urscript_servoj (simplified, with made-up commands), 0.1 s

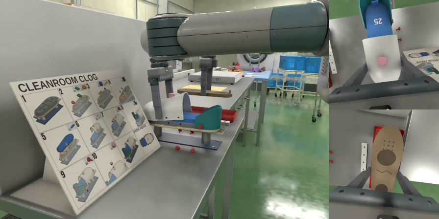R joints 82 58 -80 108 -93 94 -131, 574 -356 125, 0 0 -100, 0 -100 0, 93. L joints 86 16 -88 82 -87 93 -113, 627 33 104, -14 0 -99, -1 100 0, 110. Torso joints 728. Base. Camera 255 911 339, 38 -89 -23, -92 -40 1
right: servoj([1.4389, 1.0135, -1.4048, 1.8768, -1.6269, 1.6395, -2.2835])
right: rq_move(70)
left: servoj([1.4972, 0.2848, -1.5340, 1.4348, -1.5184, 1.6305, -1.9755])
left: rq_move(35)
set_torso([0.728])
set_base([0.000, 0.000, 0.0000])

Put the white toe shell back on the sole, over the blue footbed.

right: rq_move(90)
left: servoj([1.4937, 0.3042, -1.5438, 1.5075, -1.5589, 1.6034, -1.9242])
left: rq_move(56)
set_base([0.000, 0.000, -0.0002])
